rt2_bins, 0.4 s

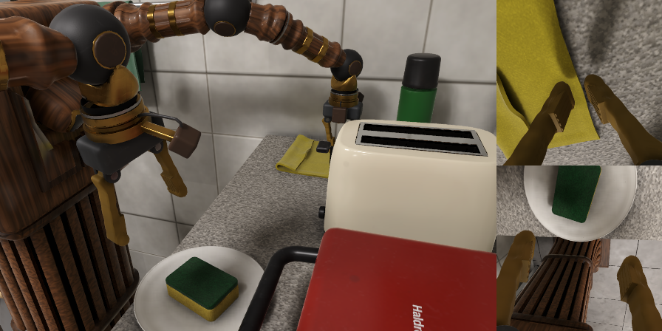R 399 -155 176, 0 17 -99, -30 -94 -16, 85. L 579 394 36, -1 0 -100, 100 -7 -1, 13. Camera 663 -480 430, -32 83 -45, 94 34 -5

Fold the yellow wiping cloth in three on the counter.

0 128 128 128 128 128 128 39 128 128 120 128 125 128 178
